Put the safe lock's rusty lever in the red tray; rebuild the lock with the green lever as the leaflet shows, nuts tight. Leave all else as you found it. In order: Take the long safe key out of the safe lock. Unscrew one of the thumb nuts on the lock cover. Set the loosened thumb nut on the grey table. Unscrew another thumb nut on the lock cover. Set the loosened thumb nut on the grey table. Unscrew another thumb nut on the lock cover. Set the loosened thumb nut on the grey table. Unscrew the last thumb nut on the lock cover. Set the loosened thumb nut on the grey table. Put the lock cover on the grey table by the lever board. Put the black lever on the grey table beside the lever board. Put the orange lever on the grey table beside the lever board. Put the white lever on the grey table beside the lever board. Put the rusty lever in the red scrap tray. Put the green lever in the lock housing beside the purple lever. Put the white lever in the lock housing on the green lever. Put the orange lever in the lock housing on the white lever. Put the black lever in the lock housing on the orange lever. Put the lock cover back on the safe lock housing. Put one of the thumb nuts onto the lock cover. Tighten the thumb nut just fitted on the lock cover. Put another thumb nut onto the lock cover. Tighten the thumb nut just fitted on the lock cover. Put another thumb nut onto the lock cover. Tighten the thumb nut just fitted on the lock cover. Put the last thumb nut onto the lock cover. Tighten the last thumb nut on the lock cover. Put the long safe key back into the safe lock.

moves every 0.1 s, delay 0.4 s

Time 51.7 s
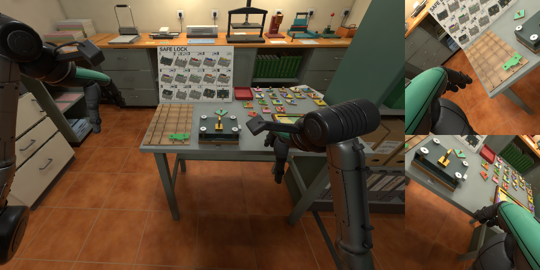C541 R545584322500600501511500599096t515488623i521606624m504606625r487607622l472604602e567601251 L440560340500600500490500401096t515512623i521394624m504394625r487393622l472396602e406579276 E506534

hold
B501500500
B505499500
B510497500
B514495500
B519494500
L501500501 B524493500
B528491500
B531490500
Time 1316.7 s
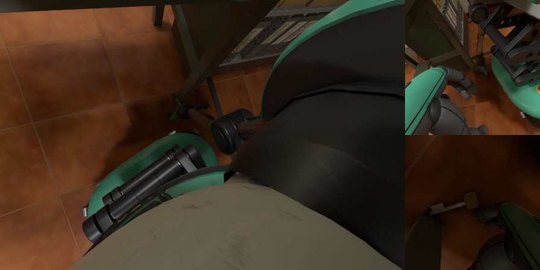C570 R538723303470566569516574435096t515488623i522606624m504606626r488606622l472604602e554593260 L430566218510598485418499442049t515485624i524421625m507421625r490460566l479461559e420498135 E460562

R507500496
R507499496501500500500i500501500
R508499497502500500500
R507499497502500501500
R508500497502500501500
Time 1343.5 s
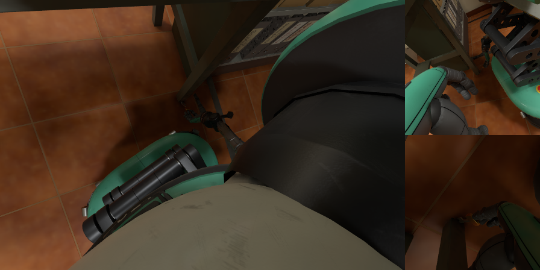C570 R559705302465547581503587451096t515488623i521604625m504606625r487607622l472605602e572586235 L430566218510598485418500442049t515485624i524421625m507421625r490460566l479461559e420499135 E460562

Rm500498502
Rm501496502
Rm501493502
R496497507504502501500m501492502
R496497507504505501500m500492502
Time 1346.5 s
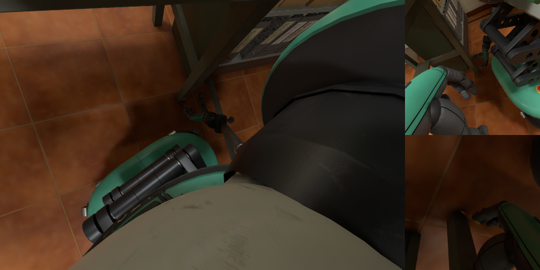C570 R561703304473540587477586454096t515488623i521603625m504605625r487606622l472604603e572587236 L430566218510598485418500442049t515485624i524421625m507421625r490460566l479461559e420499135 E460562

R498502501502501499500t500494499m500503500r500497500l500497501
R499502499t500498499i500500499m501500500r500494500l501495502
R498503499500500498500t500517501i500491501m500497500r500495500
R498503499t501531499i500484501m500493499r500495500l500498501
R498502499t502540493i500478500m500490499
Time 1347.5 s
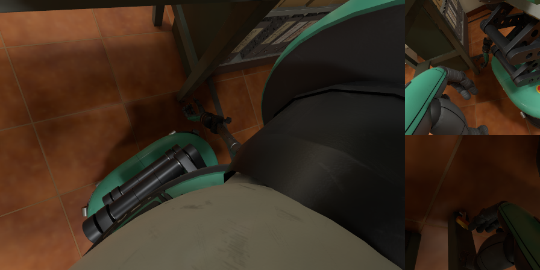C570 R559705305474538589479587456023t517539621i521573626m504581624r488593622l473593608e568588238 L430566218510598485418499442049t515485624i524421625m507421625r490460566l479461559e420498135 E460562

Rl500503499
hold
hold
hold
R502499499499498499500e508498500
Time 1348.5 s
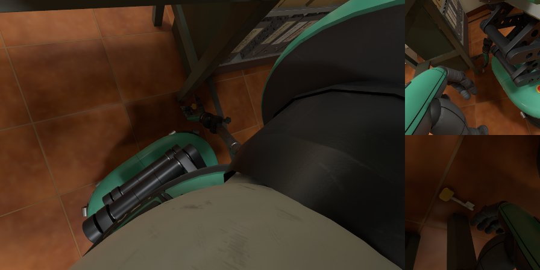C570 R559706304474540588483587454071t515504624i521590626m504590625r488591622l472593608e570588238 L430566218510598485418499442049t515485624i524421625m507421625r490460566l479461559e420498135 E460562

R504496498497494497500e525492509
R505497496497494497500e523491509
R504497496497494497500e519492508
R504496497497494497500e515493506
R503496498497495497500e510495503
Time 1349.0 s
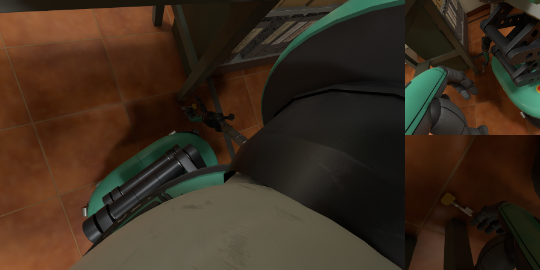C570 R561705302468547582494585449071t515504624i521590626m504590625r488591622l472593608e581584240 L430566218510598485418499442049t515485624i524421625m507421625r490460566l479461559e420499135 E460562

R502497498498497498500e506497500
R501499499499498498500e502498499
R500499500
hold
hold
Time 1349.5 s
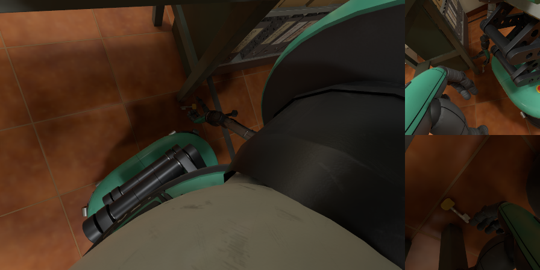C570 R563703300463553577503583444071t515504624i521590626m504590625r488591622l472593608e588581242 L430566218510598485418499442049t515485624i524421625m507421625r490460566l479461559e420499135 E460562

Rt501500500i500501500
Rt513505502i502510498m500505501r500501500
Rt538527498i505526493m500520500r499511499l498503499
Rt552554482i510544478m501547490r496529494l492512494
Rt538575463i511541474m501556475r492546480l486521487
Rt516556467m502540476r491539478l483524480
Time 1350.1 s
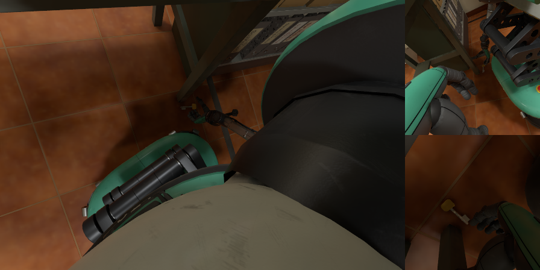C570 R563703300463553576504583444072t518504625i521593625m504591625r488591622l472593608e588581242 L430566218510598485418499442049t515485624i524421625m507421625r490460566l479461559e420498135 E460562

Rt499530480i504513486m501519482r494526479l486520479
Rt495511493m501507492r497511488l492511486
Rt498505497m500503496
Rt498503498l498503495
Rl499503496
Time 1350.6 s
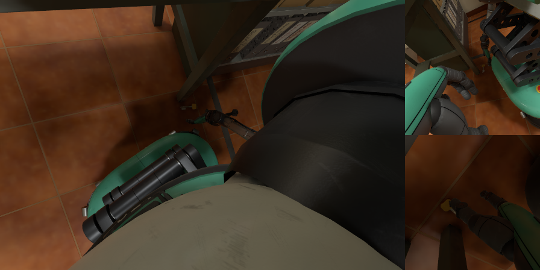C570 R563703300463553576504583444051t571583590i534643597m506654601r478644599l454618590e588581242 L430566218510598485418499442049t515485624i524421625m507421625r490460566l479461559e420498135 E460562

hold
hold
hold
Ri500498503m500497503r500501499l500499502
Ri499495506m500495507r500498502l501496504
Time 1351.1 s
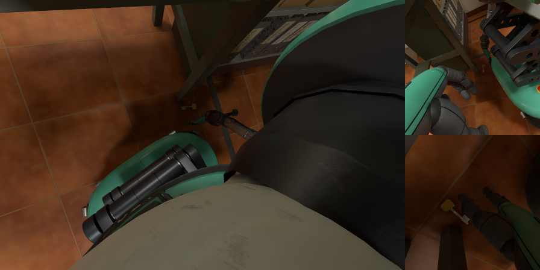C570 R563703300463553576504583444049t568588586i534646593m506657597r477645597l451623583e588581242 L430566218510598485418499442049t515485624i524421625m507421625r490460566l479461559e420498135 E460562

Rm500495506l501497504
Rr500497503l501498503
Ri500499501m500500499r500499501l500498502
Rt498502500i500497503m500502498r501497503l501497503
Rt496503499i499495505m500501499r501495505l501497503
Rt501500500i500501500m500501498r500501500l500501499
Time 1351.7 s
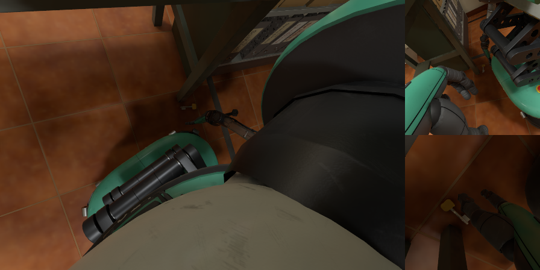C570 R563703300463553576504583444044t568588586i534642599m506651605r477643599l452621586e588581242 L430566218510598485418499442049t515485624i524421625m507421625r490460566l479461559e420498135 E460562

hold
hold
hold
Rm500496504l500498502
Ri500497502m500494506r500497502l501496504
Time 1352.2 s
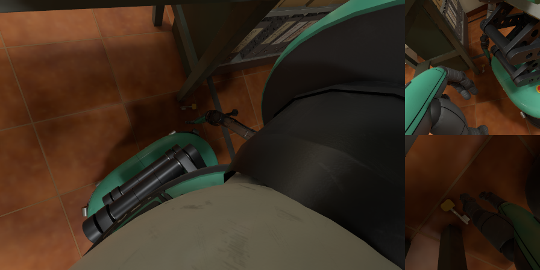C570 R563703300463553576504583444041t567589586i533640601m506650606r478641602l452618589e588581242 L430566218510598485418499442049t515485624i524421625m507421625r490460566l479461559e420498135 E460562

Rl501496504
Ri500496504r500496504
Ri500498502m500499502r500498502
Ri499497503m500500501r501497503
hold
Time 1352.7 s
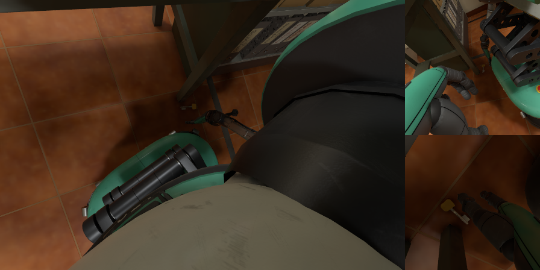C570 R563703300463553576504583444039t569588587i533638602m506646610r478640602l453616591e588581242 L430566218510598485418499442049t515485624i524421625m507421625r490460566l479461559e420498135 E460562

Rm500499500
hold
Ri500497503m500502498r500497503l500498502
Ri499494505m500496503r500494505l501496504
Rm500494504l501496503
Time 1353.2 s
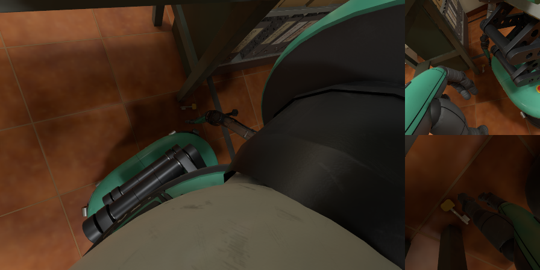C570 R563703300463553576504583444037t569588587i532635605m506645612r479637606l453615592e588581242 L430566218510598485418499442049t515485624i524421625m507421625r490460566l479461559e420498135 E460562

Ri500496503m500495504r501496503l501497502
Ri500499500r501500500l500501499
Rt499500500i500498501m500496503r500498501l500499501
Ri499496503m500494504r500496502l501497502
Rt498501500i499495504r500496503
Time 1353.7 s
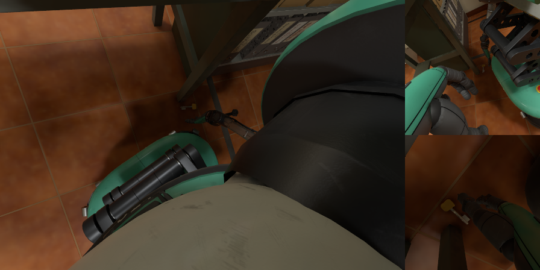C570 R563703300463553576504583444031t569588587i532629610m506640615r479630611l454610596e588581242 L430566218510598485418499442049t515485624i524421625m507421625r490460566l479461559e420498135 E460562

Rt501499500i500501499m500501499r500501500l500499500
Rm500503498
Rt501499500
Ri499494504m500494504r500497502l501495503
Ri499488507m500488507r501492504l503490506
Rm500488506r501491505
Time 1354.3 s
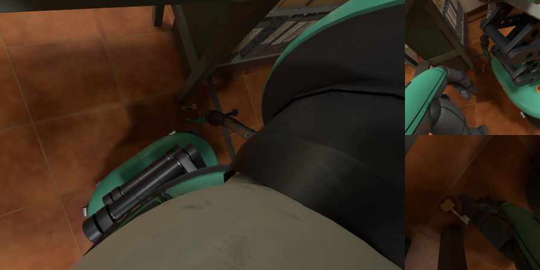C570 R563703300463553576504583444028t568588586i531626612m506636618r479628612l455608597e588581242 L430566218510598485418499442049t515485624i524421625m507421625r490460566l479461559e420498135 E460562

Ri500499500m500498501r501496502l500499501
Rt499501500i500499501m500498501r500498501l500499501
Rt500501500m500498501r501496502
Rt501500500
Rt501500500l500499500
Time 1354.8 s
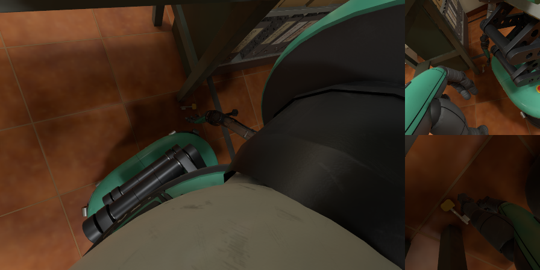C570 R563703300463553576504583444019t569587586i530617617m506625623r480621616l457599602e588581242 L430566218510598485418499442049t515485624i524421625m507421625r490460566l479461559e420498135 E460562

hold
Rt499500500i499497501m500494502r500496502l501497501
Rt499500500i498491503m500488504r501489504l502491503
Ri499491503m500488504l502491503
Ri500500499m500498501r500501499l500499500
Rt499501500i500497501m500495501r500497500l501498501
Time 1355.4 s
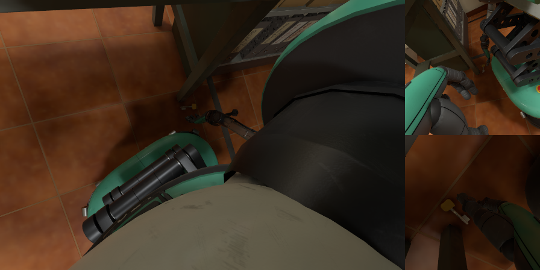C570 R563703300463553576504583444017t569588587i530616618m506624624r481617619l457599603e588581242 L430566218510598485418499442049t515485624i524421625m507421625r490460566l479461559e420498135 E460562

Rt497502499i499494502m500492502r501494502l502496501
Rt496503499r501492502
Rt501499500i500498500m500502500r500498500l500499500
hold
Rr500502500
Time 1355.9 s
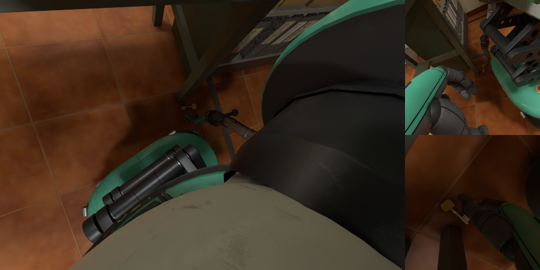C570 R563703300463553576504583444006t568588586i529608620m506611628r482608621l459591605e588581242 L430566218510598485418499442049t515485624i524421625m507421625r490460566l479461559e420498135 E460562

hold
R500500501i500505499m500505498r499505499l499504499
R501502507500500499500i502517494m500518493r498517494l496514495
R502503514500501497500i503523489m500526488r497526487l495519491
R502504519501501496500i503523487m500525486r497525486l495519489
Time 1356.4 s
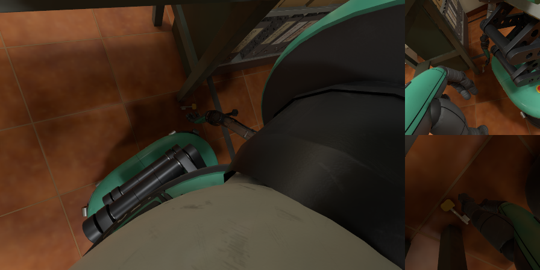C570 R563703300463553576504583444004t568588586i529604621m506611629r482604623l460588606e588581242 L430566218510598485418499442049t515485624i524421625m507421625r490460566l479461559e420498135 E460562

R501504521501501496500i502515490m500517489r498515490l496513491
R501505522501501495500m500508494r499506495l498507495e479511505
R502505522501501495500e478511506
R501505520501501495500e481509510
R501505521501501495500e484508513
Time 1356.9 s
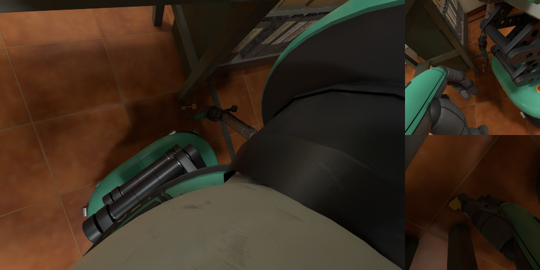C570 R564705308466554577508583445035t568588586i532633607m506642613r479635608l454612594e584584245 L430566218510598485418499442049t515485624i524421625m507421625r490460566l479461559e420498135 E460562

R501505521501501495500
R501505521501501495500
R500504523501501495500
R501504523501501495500
R501505517500501496500
